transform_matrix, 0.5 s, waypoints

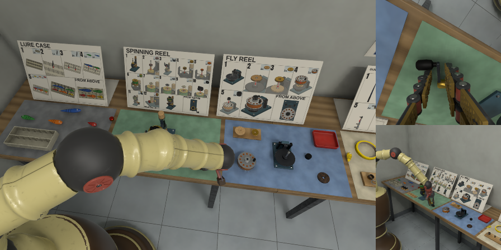R 324 -583 30, 36 9 -93, -24 97 0, 24. Base. Camera -58 -470 932, 54 -7 -84, -17 -99 -2
matrix: -0.900 -0.240 0.365 0.324 -0.224 0.971 0.086 -0.583 -0.375 -0.004 -0.927 0.030; gripper: 0.024
base: 0.000 0.000 0.000

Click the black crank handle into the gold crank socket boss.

matrix: -0.900 -0.240 0.365 0.327 -0.224 0.971 0.086 -0.583 -0.375 -0.005 -0.927 0.025
